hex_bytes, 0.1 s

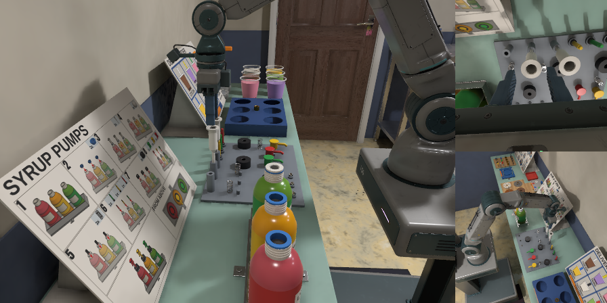R -39 280 750, 0 100 -1, 10 1 99, 44. Camera 1265, 0 45 89, 100 0 0

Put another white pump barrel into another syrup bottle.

7FF80480680080080099A
